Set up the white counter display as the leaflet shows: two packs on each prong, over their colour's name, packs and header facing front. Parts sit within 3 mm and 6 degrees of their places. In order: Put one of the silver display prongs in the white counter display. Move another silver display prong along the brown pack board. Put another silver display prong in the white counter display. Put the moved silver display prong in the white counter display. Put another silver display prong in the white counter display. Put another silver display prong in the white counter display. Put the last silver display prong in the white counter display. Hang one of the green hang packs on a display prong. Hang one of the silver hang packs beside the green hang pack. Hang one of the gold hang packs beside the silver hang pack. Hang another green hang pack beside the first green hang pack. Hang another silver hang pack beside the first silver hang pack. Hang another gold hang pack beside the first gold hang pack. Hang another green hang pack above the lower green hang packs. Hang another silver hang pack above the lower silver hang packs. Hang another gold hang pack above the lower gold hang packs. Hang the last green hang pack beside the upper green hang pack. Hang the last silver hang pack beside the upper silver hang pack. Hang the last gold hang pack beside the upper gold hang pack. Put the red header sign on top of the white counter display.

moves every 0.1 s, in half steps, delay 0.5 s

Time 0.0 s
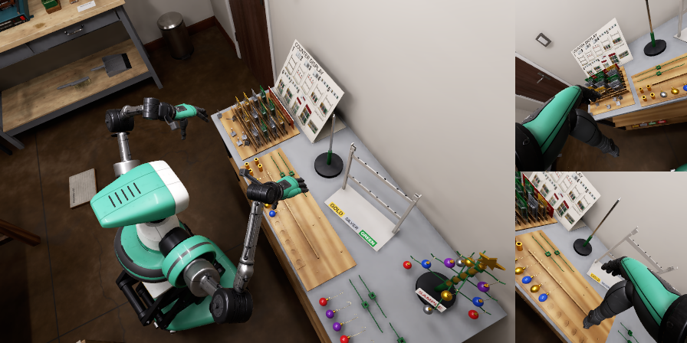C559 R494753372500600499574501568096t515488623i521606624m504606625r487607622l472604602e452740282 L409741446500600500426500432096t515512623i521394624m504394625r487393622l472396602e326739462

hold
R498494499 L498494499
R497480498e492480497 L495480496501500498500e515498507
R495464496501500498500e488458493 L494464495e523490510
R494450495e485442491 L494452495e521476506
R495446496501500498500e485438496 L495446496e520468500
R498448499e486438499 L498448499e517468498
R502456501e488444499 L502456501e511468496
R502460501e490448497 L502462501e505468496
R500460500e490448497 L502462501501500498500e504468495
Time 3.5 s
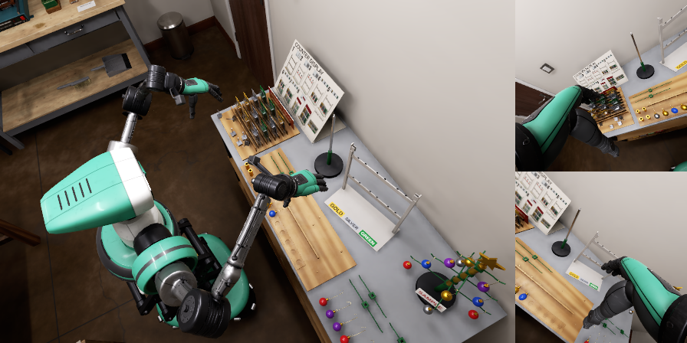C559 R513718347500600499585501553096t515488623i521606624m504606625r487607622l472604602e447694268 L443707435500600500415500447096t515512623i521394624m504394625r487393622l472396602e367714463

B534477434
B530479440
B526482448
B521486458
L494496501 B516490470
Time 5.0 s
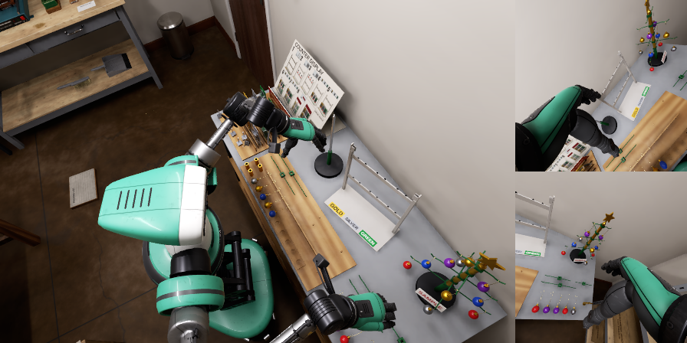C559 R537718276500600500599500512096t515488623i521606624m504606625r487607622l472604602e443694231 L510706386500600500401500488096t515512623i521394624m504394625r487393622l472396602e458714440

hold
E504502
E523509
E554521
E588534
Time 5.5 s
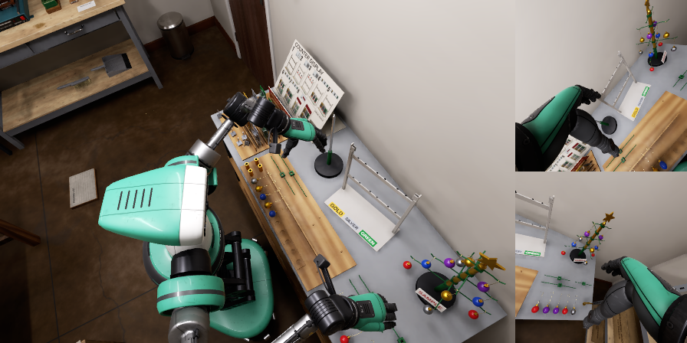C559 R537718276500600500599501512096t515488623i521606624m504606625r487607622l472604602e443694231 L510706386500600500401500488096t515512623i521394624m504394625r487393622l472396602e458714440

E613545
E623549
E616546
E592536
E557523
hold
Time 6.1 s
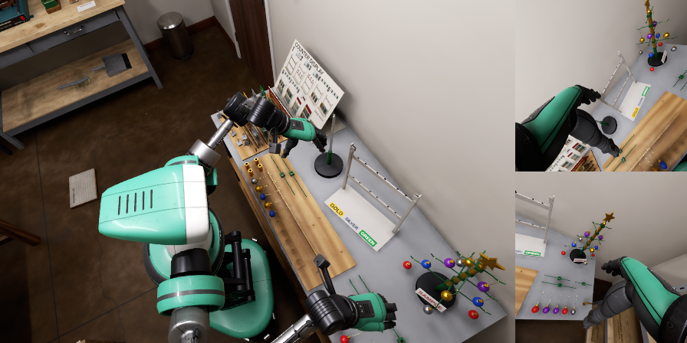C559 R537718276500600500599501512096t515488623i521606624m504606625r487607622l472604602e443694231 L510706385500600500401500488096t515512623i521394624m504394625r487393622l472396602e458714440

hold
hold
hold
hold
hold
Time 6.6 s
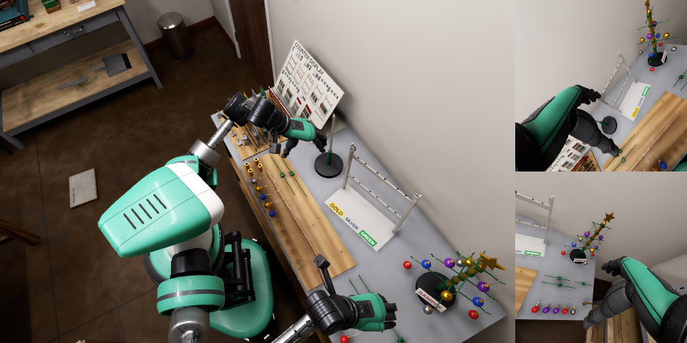C559 R537718276499600500599501512096t515488623i521606624m504606625r487607622l472604602e443694231 L511706385500600500401500488096t515512623i521394624m504394625r487393622l472396602e458714440

hold
Li499500500m500507500r500502500
Li497500500m500533494r500520501l501508504
Li495500500m501555473r501551487l503537506
Li495500500m502550457r502562457l507561486
Lm502526461r502541448l506552460
Lm501508479l504525456
Lm500502493r501501485l500503475
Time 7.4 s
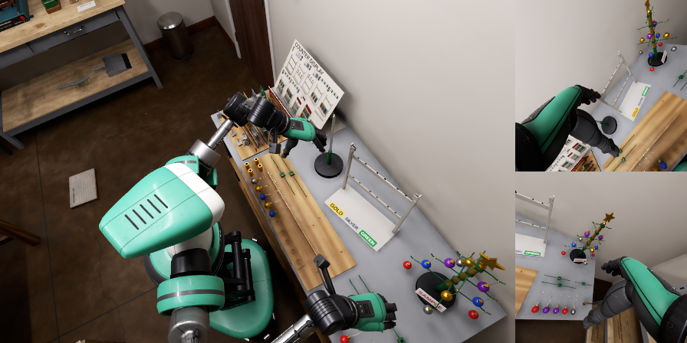C559 R537718276499600500599501512096t515488623i521606624m504606625r487607622l472604602e443694231 L510706385500600500401500488091t515512623i519394624m504417622r488407623l472401605e458714440

Lm500501495r500500495l501500492
Lm500500496r500500498l501500498
Lr500500498l500500498
L499502501t500496501i500510502l500500497
L496504507501504499500t500490501i500516501l500500497
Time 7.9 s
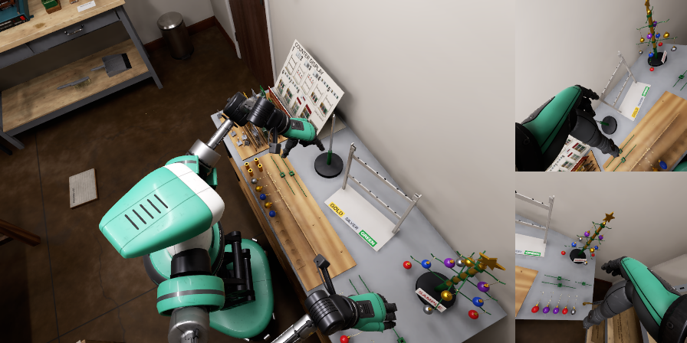C559 R537718276499600500599501512096t515488623i521606624m504606625r487607622l472604602e443694231 L510706385500600500401500488071t515512623i515395624m506457578r490460569l478461565e458714440

L488512517503506497500t500489501i500516496e477504525
L476524530504508499500t500489500i500512490e453502544
L466534546504510499500t500490495i501511484e430508560
L456546561506514497500t500488487i501510487e413520568
L451556571506516497500t500488484i501510493e409540566
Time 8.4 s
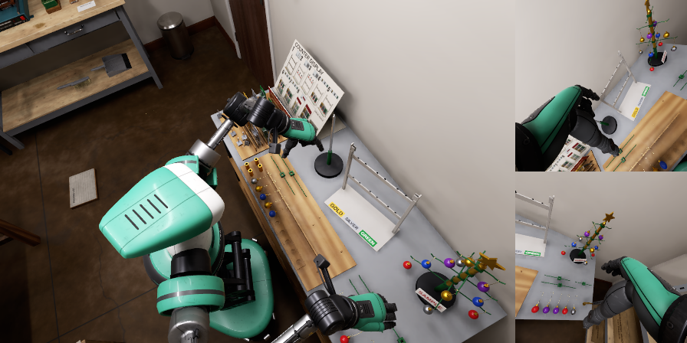C559 R537718276499600500599501512096t515488623i521606624m504606625r487607622l472604602e443694231 L510707386500600501401500489062t515508624i515405625m506457574r490460566l479461560e457714441

L448556573506516497500t501490487i501508498
L448558573506516497500t501489494i501505500
L448558573509518497500t500496499i501504499m500500499r500499500
L447556572509520497500t500500499i500501500m501500500
L445556573509520497500t500498499m501500500
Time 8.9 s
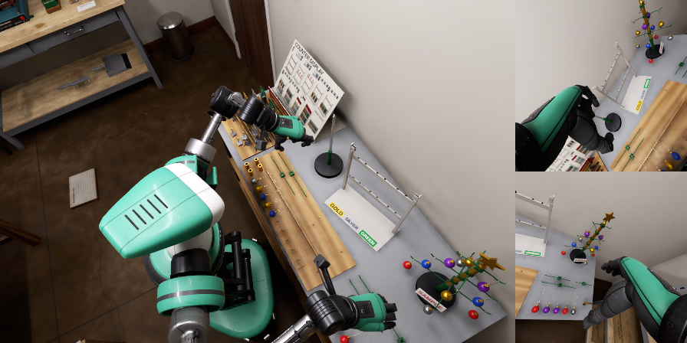C559 R537718276499600500599501512096t515488623i521606624m504606625r487607622l472604602e443694231 L500719402504600506400504502029t516486610i516427608m506457574r490460566l479461560e438719457

L447556575509520495500m500500501
L448556573509520495500
L447558572509520497500t501496499i501504499m499500499
L447558575510522496500t501498500i500499500m500500499
L447556575509522495500i500499500e396542447
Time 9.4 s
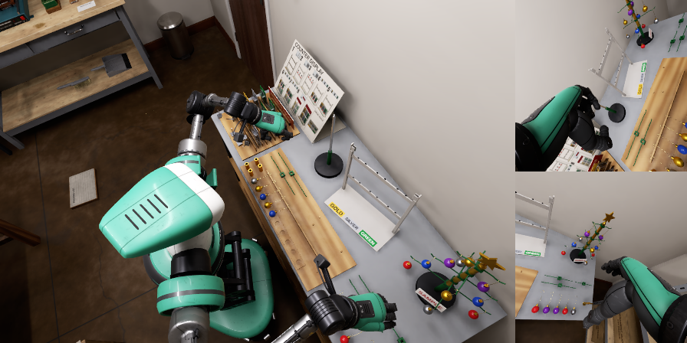C559 R537718276499600500599501512096t515488623i521606624m504606625r487607622l472604602e443694231 L487733420509599512402506518021t516480607i517431607m507457574r490460566l479461560e406734467

L447554575509522495500m500500501e417546446
L447556575510522496500
L447556575510522496500
L448556573511522495500
L447556575511522495500
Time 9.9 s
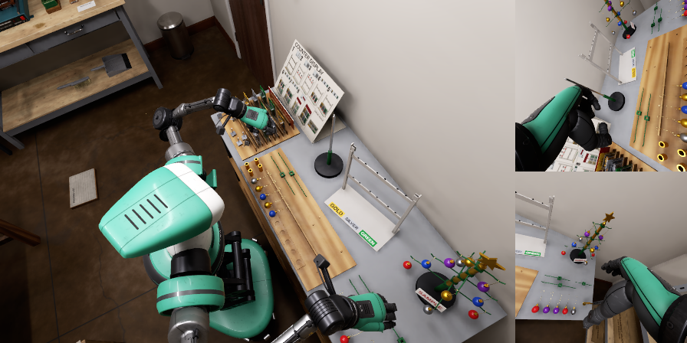C559 R537718276499600500599501512096t515488623i521606624m504606625r487607622l472604602e443694231 L473749441517597518408509538016t517475606i517431607m506457574r490460566l479461560e371745457

L447556575510522496500e481534468
L447556575510522496500
L447556575510522496500
L447558575510522496500
L448556576510520496500
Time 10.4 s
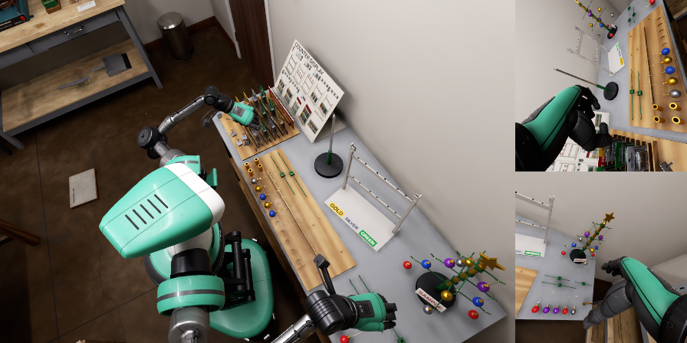C559 R537718276500600500599500512096t515488623i521606624m504606625r487607622l472604602e443694231 L457766464526594523419509558016t517475606i517431607m506457575r490460566l479461560e356755443

L448556576510520496500
L448558576510520496500e512516507
L448558576510518496500
L449558575510516496500
L452560575509516497500
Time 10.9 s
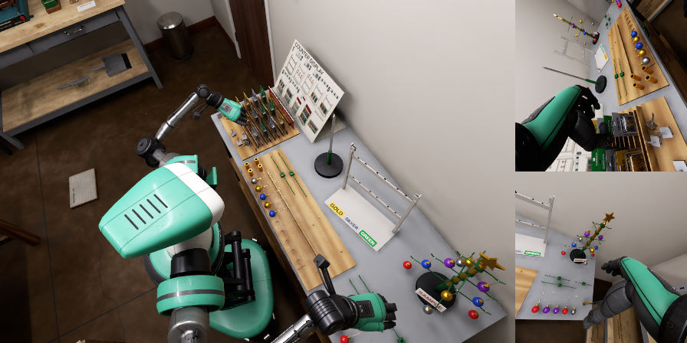C559 R537718276499600500599501512096t515488623i521606624m504606625r487607622l472604602e443694231 L444780483535591524432507573016t517475606i517431607m506457575r490460566l479461560e354762438

L457560574509514497500
L464560570509512497500
L475558559507510499500
L489552543506508500500
L500540530506506500500
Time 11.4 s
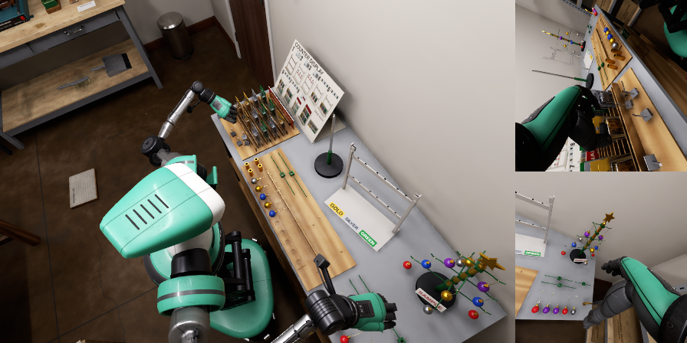C559 R537718276500600500599500512096t515488623i521606624m504606625r487607622l472604602e443694231 L429798505544587524447504585016t517475606i517431607m506457575r490460566l479461560e359764443

L507528516504504502500
L507516507
hold
L501500501
L500500500500500500500
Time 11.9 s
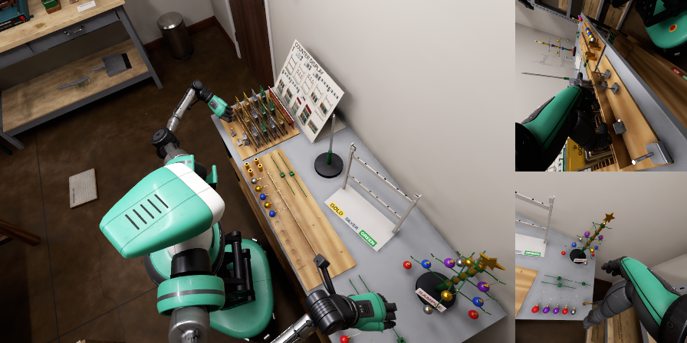C559 R537718276500600500599501512096t515488623i521606624m504606625r487607622l472604602e443694231 L425811517547585524454501589016t517475606i517431607m506457575r490460566l479461560e369764451

L500500500
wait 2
L504508507
L507516513
L509520516
L509522516
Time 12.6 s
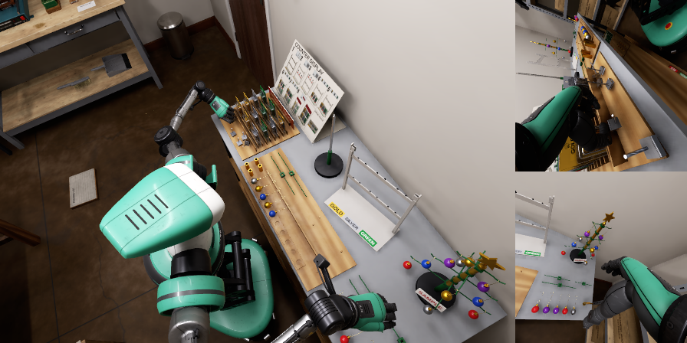C559 R537718276500600500599501512096t515488623i521606624m504606625r487607622l472604602e443694231 L426813518547585524455500589016t517475606i517431607m506457575r490460566l479461560e371764452

L509520513
L508518509
L505512506
L503508503
L503506500
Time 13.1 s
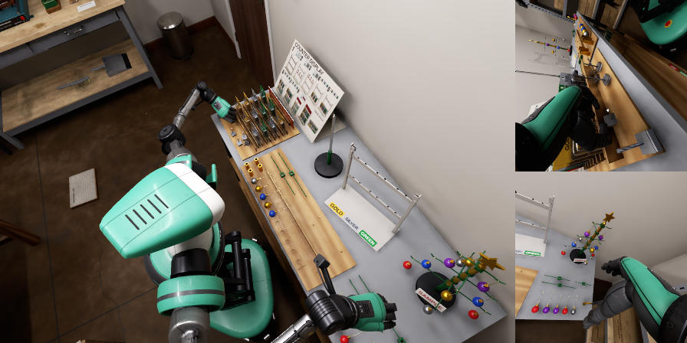C559 R537718276500600500599501512096t515488623i521606624m504606625r487607622l472604602e443694231 L428818521547585524455500589016t517475606i517431607m506457575r490460566l479461560e376764455

L503502500
hold
hold
hold
Lt500495500i500505500
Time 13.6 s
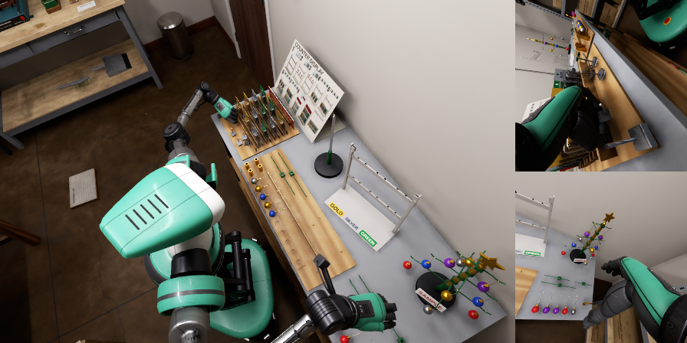C559 R537718276500600500599501512096t515488623i521606624m504606625r487607622l472604602e443694231 L429821523547585524455500589016t517475606i517431607m506457575r490460566l479461560e379765456

hold
Li500505500
Li501505500
Lt500502500i500501500
Lt500499498i501504498m500500498r500500498l500499498
Lt501494497i501506496m500500497r500500497l501500497
Lt501493497i501506497m500500497r500500497l501500497
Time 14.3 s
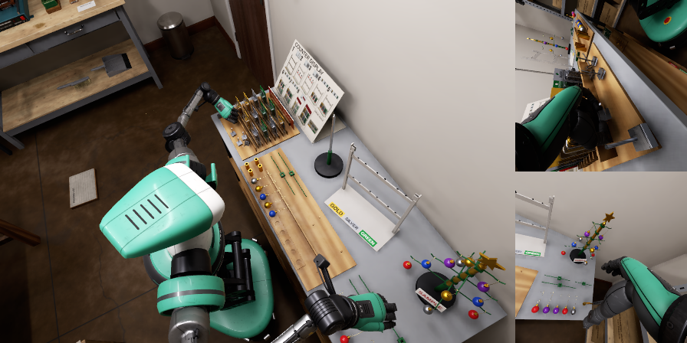C559 R537718276500600500599501512096t515488623i521606624m504606625r487607622l472604602e443694231 L429821523547585524455500589010t517471606i517435608m506457574r490460566l479461560e379765456

Lt501492497i501508497m500500497r500500497l501499497
Lt501492497m500500497r500500497l501500498
Lm500500497r500500497l500500498
Lm500500497r500500497l500500498
hold
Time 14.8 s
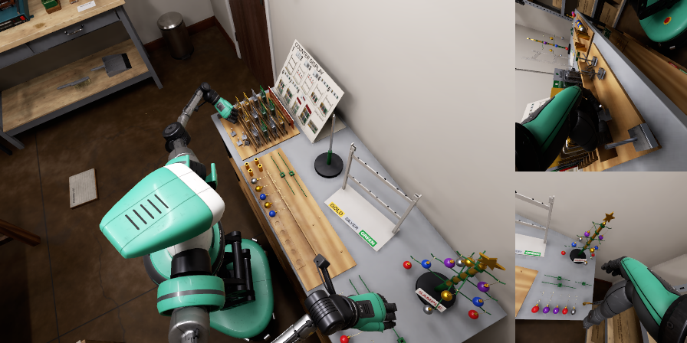C559 R537718276500600500599501512096t515488623i521606624m504606625r487607622l472604602e443694231 L429821523547585524455500589009t517471606i518437607m506457571r490460563l479461557e379765456

Lm500500497r500499497l500499498
Lt501492496i502509496m500500497l500499498
L501498501m500500497
L501494501m500499498r499499499l500499499
L496488498
L485478492
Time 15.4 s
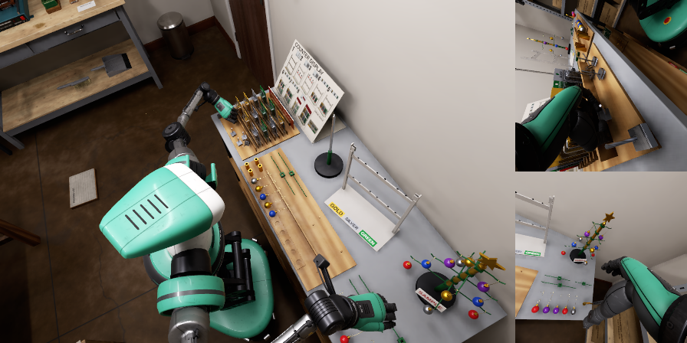C559 R537718276500600500599501512096t515488623i521606624m504606625r487607622l472604602e443694231 L429821523547585524455500589009t517470606i518436607m506457566r490460558l479460553e379765456

L479470484m500499499r500498499
L478462474501500499500
L490456460
L510454444502498496500
L533458428502498496500
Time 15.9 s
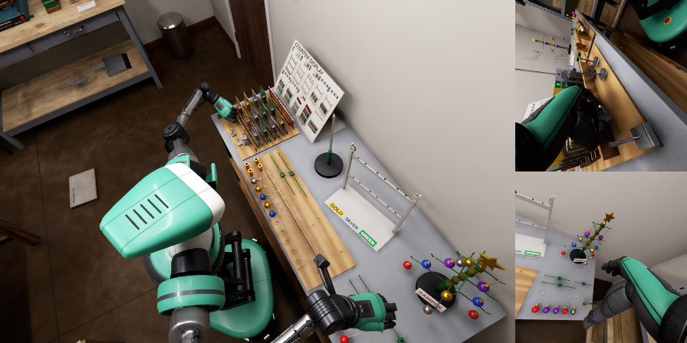C559 R537718276499600500599501512096t515488623i521606624m504606625r487607622l472604602e443694231 L428818522547585524455500589009t518470606i518437608m506456563r490458556l478458551e377764456

L551462420502498496500
L562468417502498496500
L568472417500498494500
L569476419502500493500e485516473
L571478420502500493500
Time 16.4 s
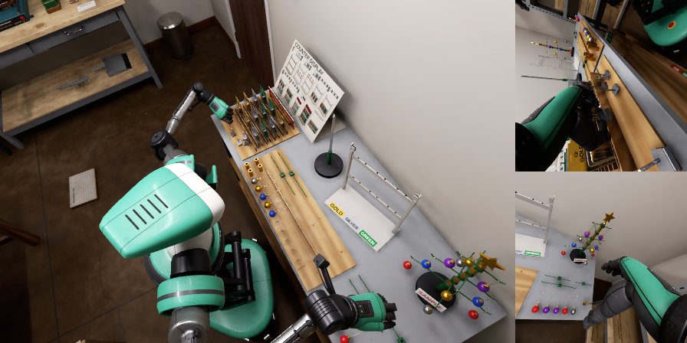C559 R537718276500600500599501512096t515488623i521606624m504606625r487607622l472604602e443694231 L429807510548584526453499588009t518470606i518437608m506455562r490457556l478458551e363766445

L573478420502498493500e483482491
L575480422502498493500e480458502
L575482422502498493500e491466508
L576484423502498493500
L577486425502498493500
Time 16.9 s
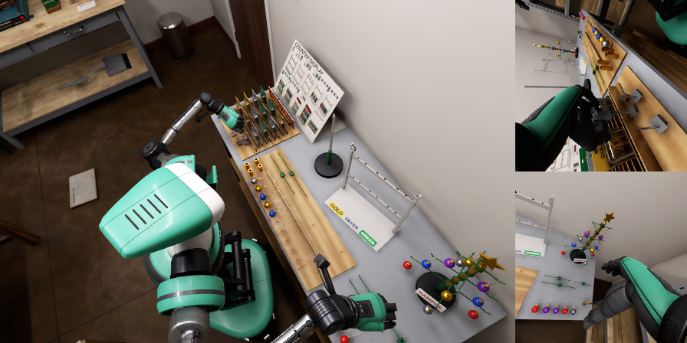C559 R537718276500600500599501512096t515488623i521606624m504606625r487607622l472604602e443694231 L449799485551580530451498587009t518470606i518437608m506455562r490457556l478458551e356769437

L577488425503496494500
L580488425504496493500e527486535
L580488425503498492500e537484542
L580488428503498492500e549480550
L580490428503498494500e560478556
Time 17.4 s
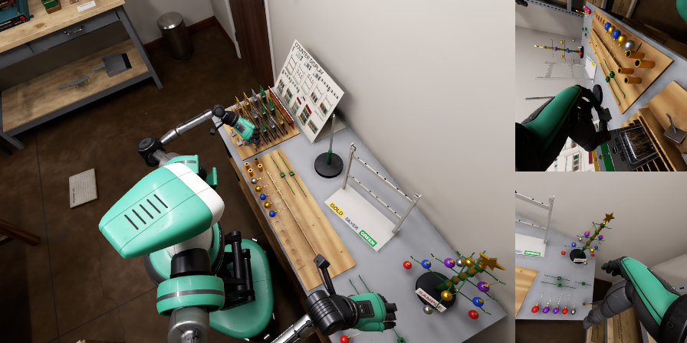C559 R537718276500600500599501512096t515488623i521606624m504606625r487607622l472604602e443694231 L467795466554577533449499586009t518470606i518437608m506455562r490457556l478458551e355761440

L580490428504496493500e573474558
L582490426504496493500e584474558
L580492425503498494500e602480553
L582490426504498493500e609468549
L580492428504496493500e623450541
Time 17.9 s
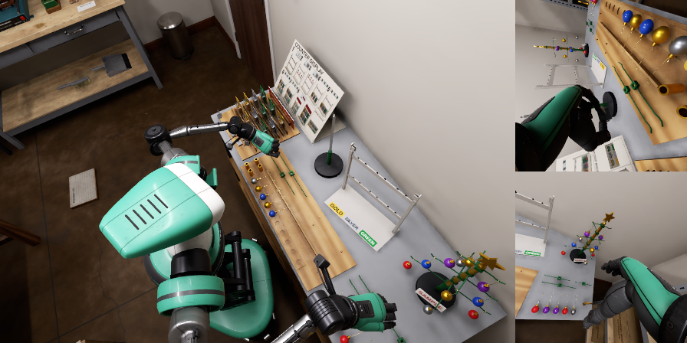C559 R537718276500600500599500512096t515488623i521606624m504606625r487607622l472604602e443694231 L491792444557573538446498584009t518470606i518437608m506455562r490457556l478458551e367756452

L580492428504496493500
L580494428504498493500
L582492426504498493500
L580492425504496493500
L580492425504496493500
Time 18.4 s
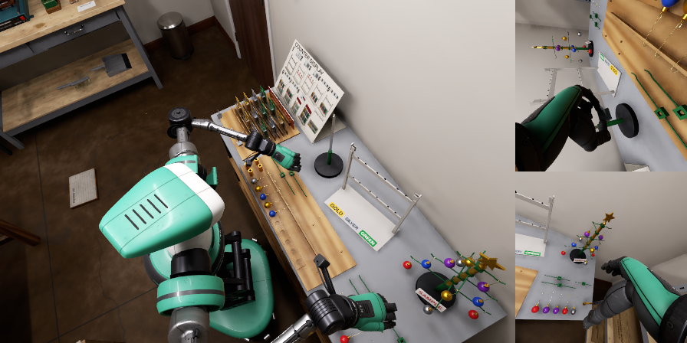C559 R537718276500600500599500512096t515488623i521606624m504606625r487607622l472604602e443694231 L510790426560569542444498583009t518470606i518437608m506455562r490457556l478458551e395747465

L582492426504498493500
L582492426504498493500
L582492426504496493500e607480436
L582492426504496493500
L582490423504498493500
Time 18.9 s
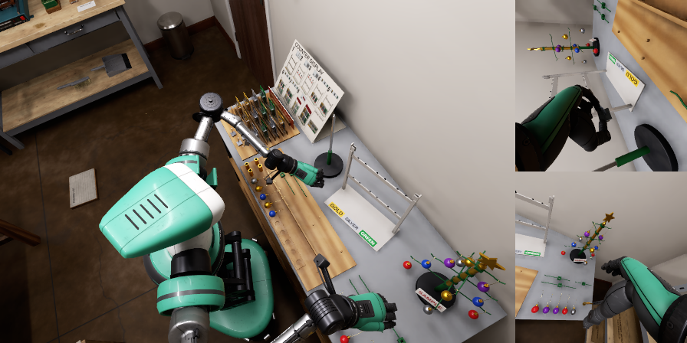C559 R537718276500600500599500512096t515488623i521606624m504606625r487607622l472604602e443694231 L531788405562564546442499581009t518470606i518437608m506455562r490457556l478458551e431733463

L582494426504498493500
L586492428504498493500e574500415
L586492431503498494500
L584492435503498494500
L582490445503498494500
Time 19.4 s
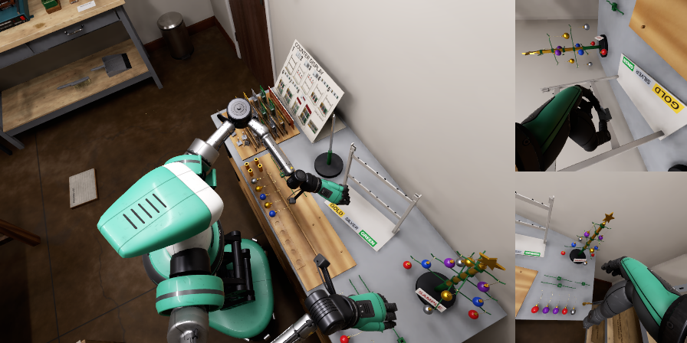C559 R537718276499600500599501512096t515488623i521606624m504606625r487607622l472604602e443693231 L553786384564559549439499580009t518470606i518437608m506455562r490457556l478458551e459730445

L575492460503500494500
L566492482503500494500
L550496500e514506462
L532496508502500496500e508500479
L518496508
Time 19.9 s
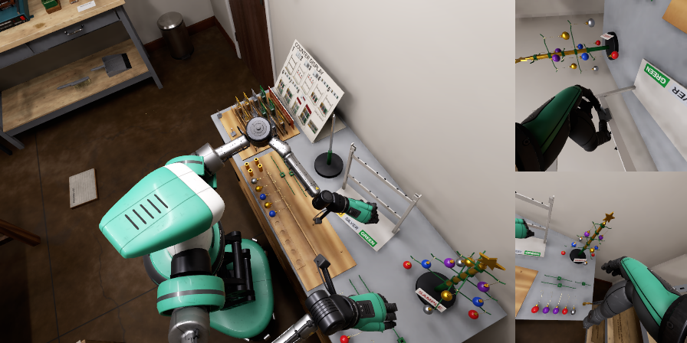C559 R537718276500600500599500512096t515488623i521606624m504606625r487607622l472604602e443694231 L575785366564556552437499578009t518470606i518437608m506455562r490457556l478458551e475732422

L507496504t502492496
hold
hold
hold
hold
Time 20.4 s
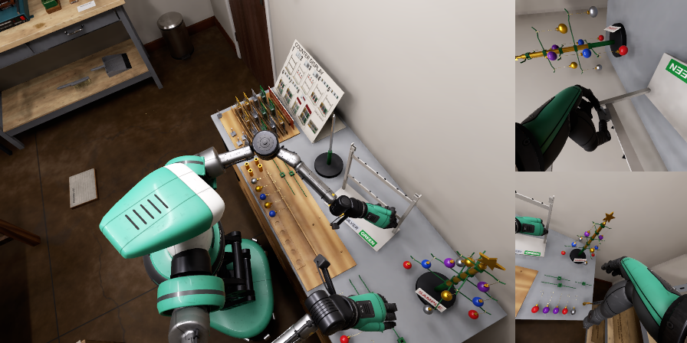C559 R537718276499600500599501512096t515488623i521606624m504606625r487607622l472604602e443694231 L586784364566553553437500578009t518470606i518437608m506455562r490457556l478458551e479734413

Lt500491495i500507498
hold
hold
hold
L503498503
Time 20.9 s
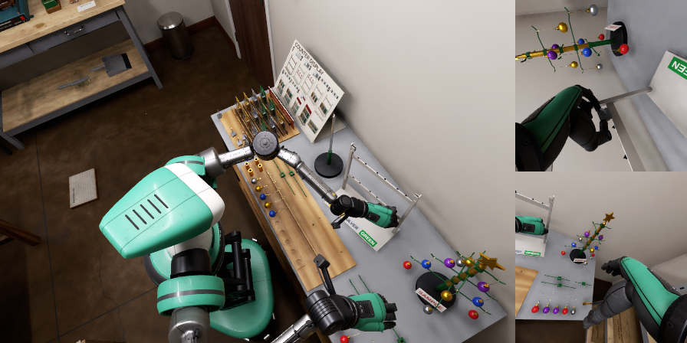C559 R537718276499600500599501512096t515488623i521606624m504606625r487607622l472604602e443694231 L586784364566553553437500578009t519471607i519438606m506455562r490457556l478458551e479734413

L505496506
L507496507
L505496509
L507498507501498499500
L507500507
